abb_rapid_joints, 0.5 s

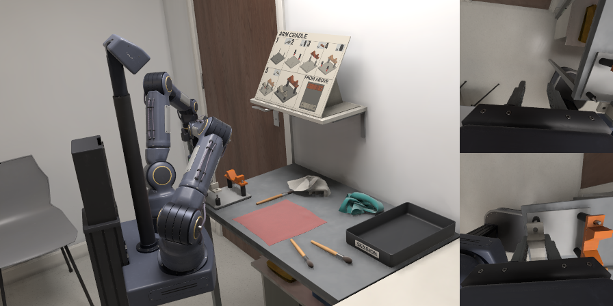R joints -54 73 33 60 -39 77 -16, 256 317 89, 0 0 -100, 97 25 0, 32. L joints 7 11 -53 98 -2 59 -43, 266 549 121, 0 -1 -100, 26 -96 0, 43. Torso joints 429. Base. Camera -103 -1548 913, 23 91 -35, 95 -28 -11
T_ROB_R: MoveAbsJ [-54.3,73.1,33.1,59.6,-39.1,77.1,-15.6], vmax, fine, tool0;
T_ROB_R: g_MoveTo 31.5;
T_ROB_L: MoveAbsJ [7.4,11.0,-53.0,97.7,-1.7,58.5,-42.7], vmax, fine, tool0;
T_ROB_L: g_MoveTo 43.4;
Set_torso [429.4];
Set_base [0.0,0.0,0.0];

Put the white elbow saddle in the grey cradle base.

T_ROB_R: MoveAbsJ [-55.0,74.2,33.0,58.0,-39.1,77.3,-15.8], vmax, fine, tool0;
T_ROB_R: g_MoveTo 0.0;
